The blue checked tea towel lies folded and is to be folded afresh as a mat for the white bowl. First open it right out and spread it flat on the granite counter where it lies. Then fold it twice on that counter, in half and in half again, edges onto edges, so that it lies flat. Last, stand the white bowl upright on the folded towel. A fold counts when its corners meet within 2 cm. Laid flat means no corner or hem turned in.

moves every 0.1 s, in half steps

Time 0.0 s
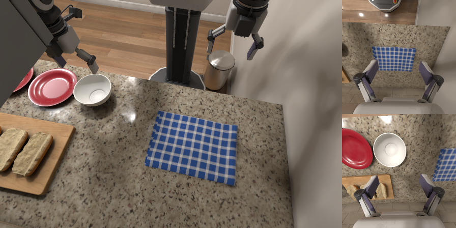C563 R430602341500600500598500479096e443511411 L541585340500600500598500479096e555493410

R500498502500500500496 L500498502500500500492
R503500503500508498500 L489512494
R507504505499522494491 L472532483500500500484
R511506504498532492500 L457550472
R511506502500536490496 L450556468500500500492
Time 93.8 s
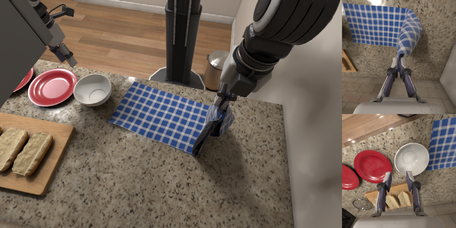C563 R411611359500600500589500455037e423500414 L529586304489599502594511469003e552509378

L398504522504504507500
R500498502 L401512525504504507500
L403524527504502509500
L408534528504502509500
L408546530506502511500
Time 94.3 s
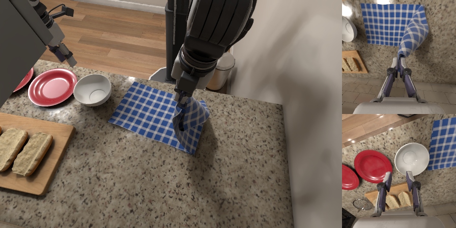C563 R411611359500600500589500455037e423500414 L505590309484599505593516467003e539515379

L416548530506502511500
L443536522504502509500
hold
hold
hold
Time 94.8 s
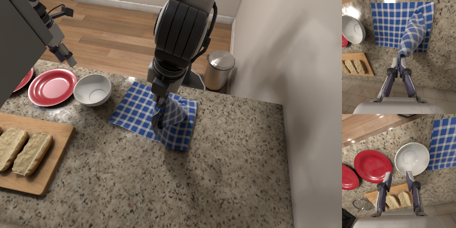C563 R410611359500600500589500455037e423500414 L494597313480598508592522466003e533520379

hold
L503498503
hold
hold
hold
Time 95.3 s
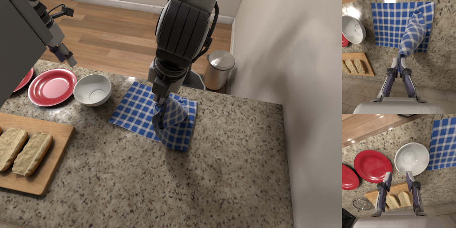C563 R411611359500600500589500455037e423500414 L494597313479598508591522466003e533519379

hold
L503498503
hold
hold
L530480498497498497500
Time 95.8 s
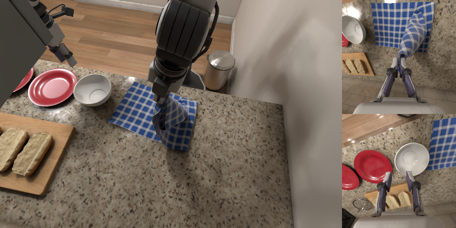C563 R411611359500600500589500455037e423500414 L494597313479597508591522466003e533519379

L560462491494498493500
L581452487492498491500
L585460488494498491500
L585472486496498493500
L585482484496498493500
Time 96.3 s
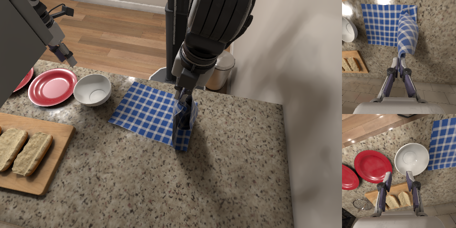C563 R411610359500600500589500455037e423500414 L510589310485599504593516467003e541511381

L587494486498498492500
L590502491498496492500
L589508497
L588512502499498494500
L585524506499500494500
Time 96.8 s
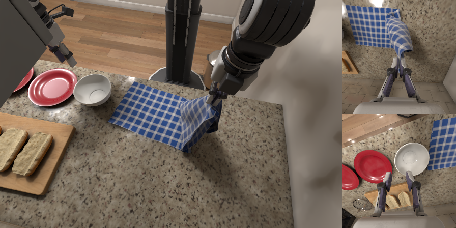C563 R411611359500600500589500455037e423500414 L530590307489599502594512469003e553508379

L576532510498500492500
L549528510
hold
hold
hold
